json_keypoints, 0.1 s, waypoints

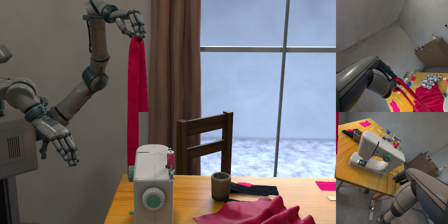R 599 0 1029, 0 0 -100, 88 48 0, 93, tips 15 -10 122, 21 103 119, 4 105 123, -13 105 119, -28 101 98. L 539 345 1367, 58 16 -80, -77 -21 -60, 0, tips 17 -44 117, 23 -55 121, 4 -49 122, -12 -48 120, -28 -50 106. Camera 1686 -515 1488, -73 63 -26, 66 75 0
{"right": {"points": [598.6, -0.2, 1149.0, 549.0, -27.4, 1029.0, 648.3, 26.8, 1029.0], "thumb": [14.8, -9.7, 122.0], "index": [21.3, 103.4, 119.1], "middle": [3.9, 105.1, 122.9], "ring": [-12.6, 105.4, 119.5], "little": [-28.4, 101.5, 98.4]}, "left": {"points": [468.8, 325.9, 1462.8, 531.0, 342.5, 1361.1, 546.4, 346.7, 1373.1], "thumb": [16.7, -43.9, 117.4], "index": [23.4, -55.0, 121.2], "middle": [3.6, -48.6, 122.0], "ring": [-12.1, -47.9, 119.8], "little": [-27.8, -50.2, 106.2]}}

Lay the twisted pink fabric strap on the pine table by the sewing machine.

{"left": {"points": [469.5, 326.0, 1463.4, 530.9, 342.5, 1361.1, 546.5, 346.8, 1373.2], "thumb": [18.3, -61.7, 108.4], "index": [19.3, -35.9, 112.5], "middle": [4.7, -42.8, 118.5], "little": [-27.8, -50.1, 106.5]}}
